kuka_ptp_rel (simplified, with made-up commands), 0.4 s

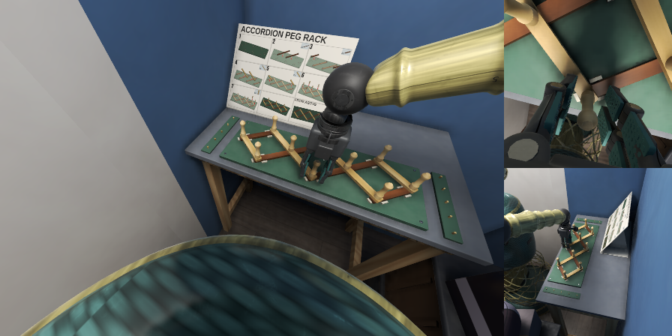R joints 137 23 62 129 123 61 83, 480 34 39, 0 0 -100, 6 -100 0, 40. Torso joints 453. Base. Camera 118 36 434, 56 30 -77, 47 -88 0

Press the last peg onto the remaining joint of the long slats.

PTP_REL {A1 2.44, A2 1.41, A3 2.74, A4 -2.08, A5 4.47, A6 4.19, A7 -2.61}
